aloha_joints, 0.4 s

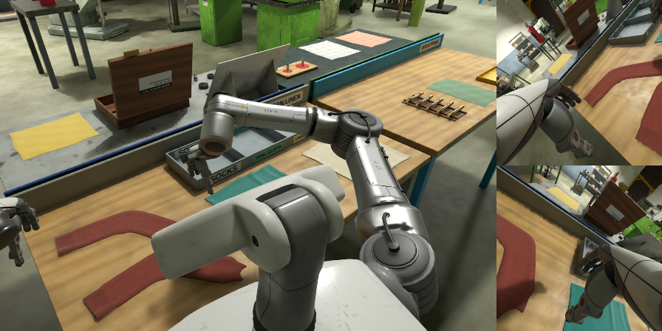R joints 82 50 -62 97 -118 80 -120, 663 -88 137, 0 -1 -100, 100 7 0, 85, tips 10 0 134, 25 101 135, 6 102 135, -11 103 131. L joints 36 70 -11 132 67 -93 47, 564 341 185, -1 0 -100, -99 14 1, 85, tips 10 0 134, 25 -101 135, 6 -102 135, -11 -103 131. Torso joints 655. Base. Camera -125 123 755, 74 -34 -58, -43 -90 -1
[0.635, 1.220, -0.195, 2.305, 1.172, -1.623, 0.813, 0.82, 0.010, 0.000, 0.134, 0.025, -0.101, 0.135, 0.006, -0.102, 0.135, -0.011, -0.103, 0.131, 1.428, 0.874, -1.078, 1.690, -2.060, 1.397, -2.101, 0.82, 0.010, 0.000, 0.134, 0.025, 0.101, 0.135, 0.006, 0.102, 0.135, -0.011, 0.103, 0.131, 0.655, 0.000, 0.000, 0.000]

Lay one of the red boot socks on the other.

[0.641, 1.163, -0.238, 2.192, 1.208, -1.505, 0.539, 0.54, 0.013, -0.014, 0.134, 0.025, -0.087, 0.136, 0.006, -0.089, 0.135, -0.011, -0.088, 0.131, 1.401, 0.853, -1.086, 1.701, -2.065, 1.328, -2.169, 0.55, 0.013, 0.013, 0.134, 0.025, 0.088, 0.136, 0.006, 0.089, 0.135, -0.011, 0.088, 0.131, 0.655, 0.000, 0.000, 0.000]
